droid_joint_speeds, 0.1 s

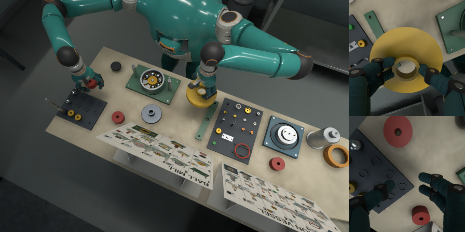R joints 100 75 -61 104 -83 96 92, 500 -251 92, 0 0 -100, -78 62 0, 39, tips 0 -29 145, 12 27 147, -12 28 147. L joints 116 88 -60 129 -62 99 -48, 361 228 184, 0 0 -100, -50 -87 0, 36, tips 0 27 145, 12 -26 146, -12 -27 146. Torso joints 404. Base. Camera 756 271 917, -31 -13 -94, -39 92 0

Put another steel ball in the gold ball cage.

[-0.13, 0.23, 0.02, -0.37, -0.08, -0.04, -0.41, 0.69, 0.000, 0.000, 0.000, 0.000, 0.000, 0.000, 0.000, 0.000, 0.000, 0.00, 0.00, 0.00, 0.01, 0.00, 0.00, 0.01, 0.83, 0.000, 0.000, 0.000, 0.000, 0.000, 0.000, 0.000, 0.000, 0.000, 0.000, 0.000, 0.000, 0.00]
